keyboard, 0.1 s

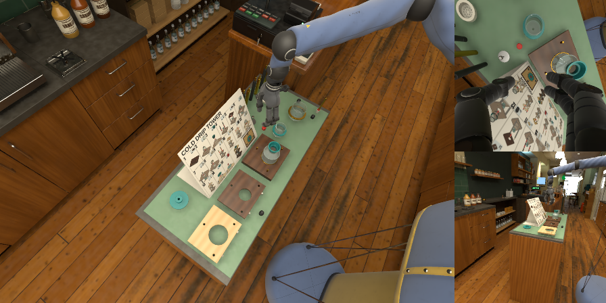R 231 855 652, 1 100 -3, 36 -3 -93, 59, tips 0 -41 176, 15 40 178, -15 40 178. Base. Camera 1910, 7 88 47, 100 -8 0

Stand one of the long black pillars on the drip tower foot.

> a9 r9 w17 q4 x1 middle 0 -1 0
